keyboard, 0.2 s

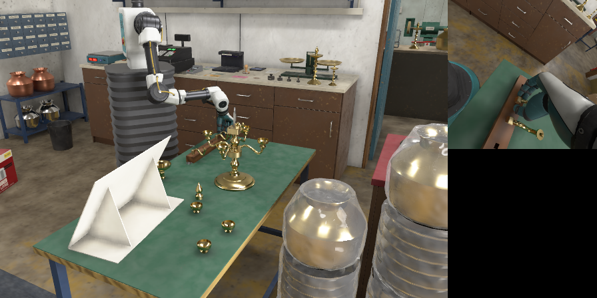R -19 684 1972, -16 98 -6, 45 13 88, 20, tips 17 28 125, 21 64 125, 4 63 126, -10 38 59, -21 38 54. Base. Camera 740, 0 37 93, 100 1 0

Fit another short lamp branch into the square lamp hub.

> x10 thumb -1 8 0 index 0 -4 0
